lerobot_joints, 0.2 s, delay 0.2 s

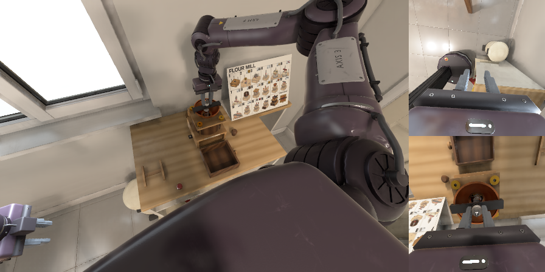R joints 114 47 -125 86 -73 17 140, 535 -322 237, 0 0 -100, 23 97 0, 22. L joints 119 79 -125 124 -81 0 33, 364 340 212, 1 0 -100, 98 -17 1, 35. Torso joints 864. Base. Head -33 56. Camera 116 -38 713, 47 -30 -83, -54 -84 0
{"right_j1.pos": 113.8, "right_j2.pos": 47.2, "right_j3.pos": -125.5, "right_j4.pos": 86.2, "right_j5.pos": -73.3, "right_j6.pos": 17.1, "right_j7.pos": 139.7, "right_grip.pos": 20, "left_j1.pos": 118.8, "left_j2.pos": 79.4, "left_j3.pos": -125.2, "left_j4.pos": 124.0, "left_j5.pos": -81.1, "left_j6.pos": 0.0, "left_j7.pos": 33.1, "left_grip.pos": 31, "t1.pos": 864.1, "forward.pos": 0.0, "left.pos": 0.0, "turn_left.pos": 0.0, "pan.pos": -32.7, "tilt.pos": 56.0}

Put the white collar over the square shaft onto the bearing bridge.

{"right_j1.pos": 112.9, "right_j2.pos": 47.1, "right_j3.pos": -125.4, "right_j4.pos": 86.0, "right_j5.pos": -72.8, "right_j6.pos": 16.7, "right_j7.pos": 140.3, "right_grip.pos": 10, "left_j1.pos": 118.8, "left_j2.pos": 79.3, "left_j3.pos": -125.2, "left_j4.pos": 123.9, "left_j5.pos": -81.1, "left_j6.pos": 0.1, "left_j7.pos": 33.1, "left_grip.pos": 31, "t1.pos": 864.0, "forward.pos": 0.0, "left.pos": 0.0, "turn_left.pos": 0.0, "pan.pos": -32.7, "tilt.pos": 56.0}
